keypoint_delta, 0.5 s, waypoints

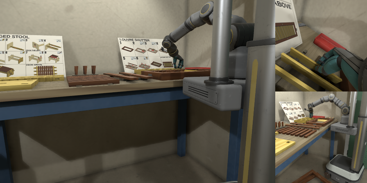R 276 59 1280, -7 96 26, 94 -3 35, 2, tips 13 31 104, 18 45 105, 3 46 105. Base. Camera 893, 0 17 99, 100 2 0

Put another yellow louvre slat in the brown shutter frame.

R502457498502499501494500498t501507498i499495498m500498499
